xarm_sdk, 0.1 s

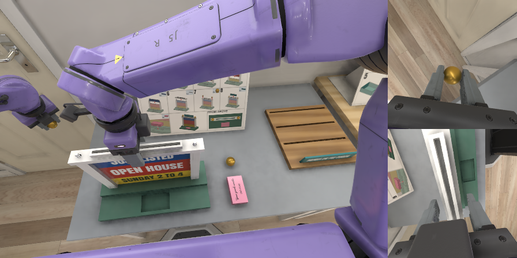R 325 105 1011, 0 0 -100, -100 -1 0, 54. L 545 469 873, 26 29 -92, 73 -68 0, 32. Base. Head -6 56. Camera 121 -7 1384, 56 -6 -83, -10 -99 0
right.set_servo_cartesian([324.6, 104.7, 1010.6, 179.9, 0.0, -89.2])
right.set_gripper_position(490)
left.set_servo_cartesian([545.2, 469.4, 873.0, -179.9, -23.0, 47.2])
left.set_gripper_position(289)
base.move(0.0, 0.0, 0.0)
head.move(-5.9, 56.0)

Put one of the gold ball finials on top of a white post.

right.set_servo_cartesian([324.6, 104.4, 1010.6, 179.9, 0.1, -89.2])
left.set_servo_cartesian([545.2, 469.3, 873.4, -179.9, -23.0, 47.2])
left.set_gripper_position(0)
